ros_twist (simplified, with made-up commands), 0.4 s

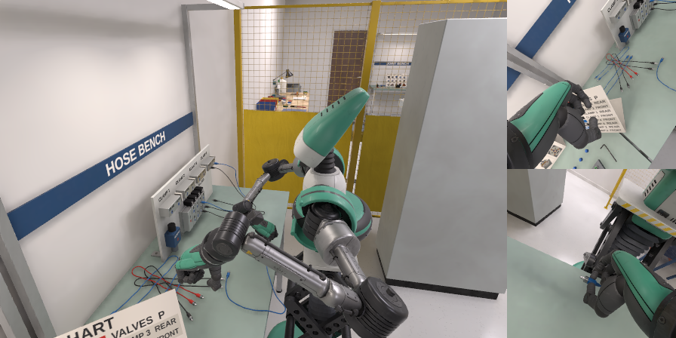R 233 -120 64, 1 -23 -97, -100 4 -2, 0, tips 18 36 105, 19 56 108, 7 45 63, -10 42 56, -22 42 51. L 290 483 380, 0 0 -100, -91 42 0, 10, tips 17 -29 107, 18 -65 108, 6 -44 74, -10 -40 66, -21 -39 60. Base. Camera 77 950 886, 18 -90 -40, -98 -20 -1

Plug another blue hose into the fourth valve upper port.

right_twist: {linear: {x: 0.100, y: -0.126, z: 0.066}, angular: {x: -0.35, y: -0.33, z: 0.00}}
right_gripper: {position: 0.000}
right_thumb: {thumb_x: 0.000, thumb_y: 0.000, thumb_z: 0.000}
right_index: {index_x: 0.000, index_y: 0.000, index_z: 0.000}
right_middle: {middle_x: 0.000, middle_y: 0.000, middle_z: 0.000}
right_ring: {ring_x: 0.000, ring_y: 0.000, ring_z: 0.000}
right_little: {little_x: 0.000, little_y: 0.000, little_z: 0.000}
left_twist: {linear: {x: 0.000, y: 0.000, z: 0.000}, angular: {x: 0.00, y: 0.00, z: 0.00}}
left_gripper: {position: 0.010}
left_thumb: {thumb_x: 0.000, thumb_y: 0.000, thumb_z: 0.000}
left_index: {index_x: 0.000, index_y: 0.000, index_z: 0.000}
left_middle: {middle_x: 0.000, middle_y: 0.000, middle_z: 0.000}
left_ring: {ring_x: 0.000, ring_y: 0.000, ring_z: 0.000}
left_little: {little_x: 0.000, little_y: 0.000, little_z: 0.000}
cmd_vel: {linear: {x: 0.000, y: 0.000}, angular: {z: 0.000}}
